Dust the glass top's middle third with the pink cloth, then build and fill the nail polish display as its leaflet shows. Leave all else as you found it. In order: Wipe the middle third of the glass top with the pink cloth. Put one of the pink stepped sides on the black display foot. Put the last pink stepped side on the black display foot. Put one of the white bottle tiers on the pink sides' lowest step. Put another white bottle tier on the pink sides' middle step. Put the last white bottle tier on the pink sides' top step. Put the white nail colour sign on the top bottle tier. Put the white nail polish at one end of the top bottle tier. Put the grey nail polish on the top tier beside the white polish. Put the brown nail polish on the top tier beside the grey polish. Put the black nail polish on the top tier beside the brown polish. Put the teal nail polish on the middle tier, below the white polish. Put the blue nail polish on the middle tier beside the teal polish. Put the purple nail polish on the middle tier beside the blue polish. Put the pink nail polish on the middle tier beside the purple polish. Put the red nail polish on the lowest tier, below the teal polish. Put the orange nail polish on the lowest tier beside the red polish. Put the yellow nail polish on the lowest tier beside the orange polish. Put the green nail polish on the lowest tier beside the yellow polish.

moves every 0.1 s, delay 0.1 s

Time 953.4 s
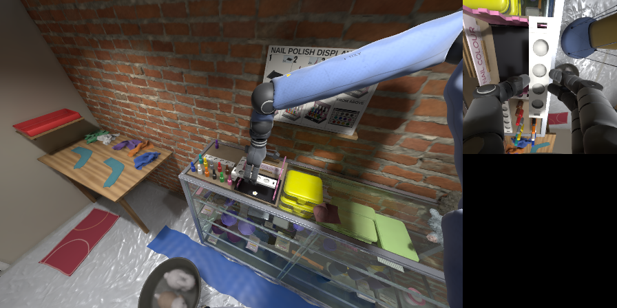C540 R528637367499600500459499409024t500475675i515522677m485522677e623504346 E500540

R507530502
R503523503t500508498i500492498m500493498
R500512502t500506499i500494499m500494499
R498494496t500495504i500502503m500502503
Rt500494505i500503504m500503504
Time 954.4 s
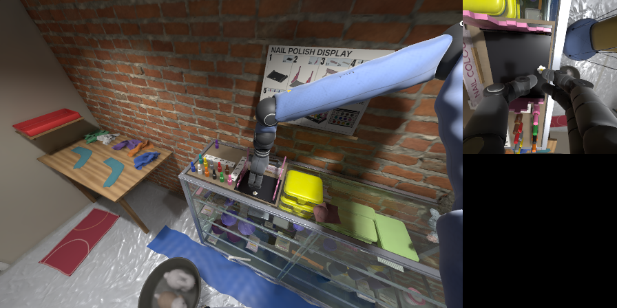C540 R530643367499600499459499409004t500485677i515511678m485513678e625510347 E500540

Rt500505500i500495500m500495500
Rt500505500m500495500
Rt500502499i500498499m500499499
Rt500507497i500494498m500494498
Rt500512494i500490496m500490496
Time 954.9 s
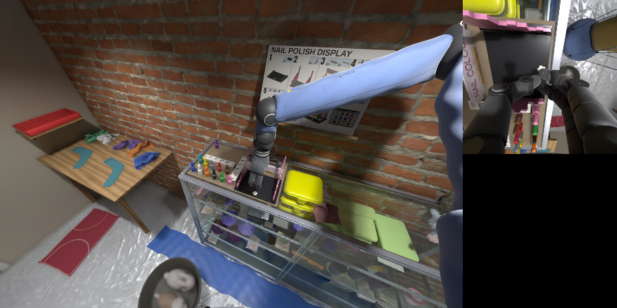C540 R530643367499600499459499409000t500491676i515506677m485507677e625510347 E500540

Rt500514493i500489495m500489495
Rt500512494m500491496
hold
R498493497t500509496i500493497m500494497
R497483495t500500499i500502499m500502500
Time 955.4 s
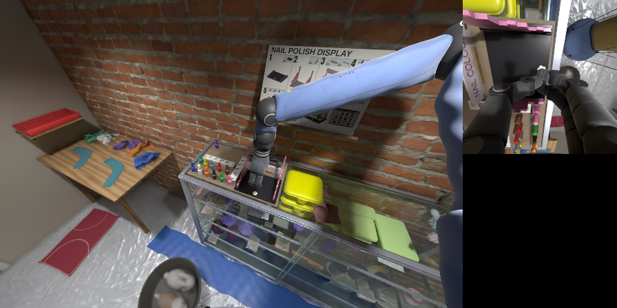C540 R529641367499600499459499409000t500493675i515504677m485504676e625510347 E500540

R496471493t500491501i500511501m500511501e504483491
R495461491t500487502i500514502m500513502e504475487
R494455488i500512502e504473485
R493453488m500506501e503475485
R494459490e503478486
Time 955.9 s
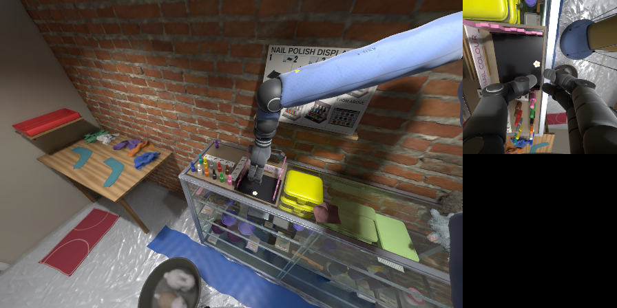C540 R527622363499600500459500409013t500481676i515517678m485517678e626497340 E500540

R495469493
R497481495
hold
hold
R498499499
